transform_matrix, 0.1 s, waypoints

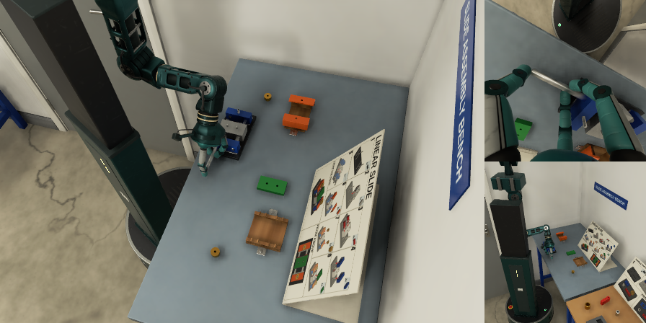R 79 -248 36, 0 0 -100, 91 42 0, 47, tips 0 -69 153, 14 8 153, -9 5 154. Base. Camera -325 -876 1128, 34 42 -84, 70 -71 -6
matrix: -0.421 0.907 0.000 0.079 0.907 0.421 -0.004 -0.248 -0.004 -0.002 -1.000 0.036; gripper: 0.047; thumb: 0.000 -0.069 0.153; index: 0.014 0.008 0.153; middle: -0.009 0.005 0.154
base: 0.000 0.000 0.000

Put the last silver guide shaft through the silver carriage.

matrix: -0.421 0.907 0.003 0.082 0.907 0.421 -0.002 -0.246 -0.003 0.002 -1.000 0.036; gripper: 0.032; thumb: 0.000 -0.064 0.152; index: 0.010 0.006 0.152; middle: -0.006 0.004 0.151
